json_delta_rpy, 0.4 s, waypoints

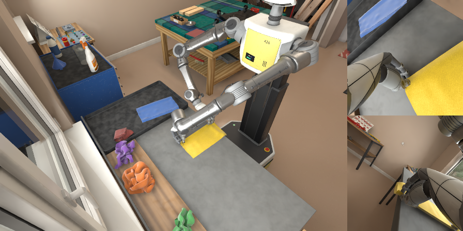R 436 -41 23, 0 47 -88, -1 88 47, 0, tips 18 46 133, 24 61 135, 6 60 135, -11 56 131. L 684 -35 19, -1 47 -88, -1 88 47, 0, tips 18 -44 133, 25 -58 135, 7 -60 135, -11 -54 132. Base. Camera 1134 607 1061, -37 -59 -72, -81 59 -7

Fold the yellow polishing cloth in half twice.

{"right": {"position": {"x": 1.0, "y": -6.0, "z": 2.7}, "rotation": {"roll": -0.9, "pitch": 0.1, "yaw": 0.0}, "grip": 0.35, "thumb": {"thumb_x": -3.1, "thumb_y": -20.9, "thumb_z": 1.1}, "index": {"index_x": 0.6, "index_y": 15.7, "index_z": 0.2}, "middle": {"middle_x": 0.1, "middle_y": 16.4, "middle_z": 0.1}, "ring": {"ring_x": -0.1, "ring_y": 20.2, "ring_z": 0.2}}, "left": {"position": {"x": -1.5, "y": -4.4, "z": 5.2}, "rotation": {"roll": -3.9, "pitch": 0.0, "yaw": 0.0}, "grip": 0.34, "thumb": {"thumb_x": -3.0, "thumb_y": 19.1, "thumb_z": 1.1}, "index": {"index_x": -0.3, "index_y": -17.8, "index_z": 0.7}, "middle": {"middle_x": -0.2, "middle_y": -16.8, "middle_z": 0.0}, "ring": {"ring_x": 0.0, "ring_y": -19.9, "ring_z": -0.6}}, "base": {"forward": -0.1, "left": 0.0, "turn_left": 0.0}}
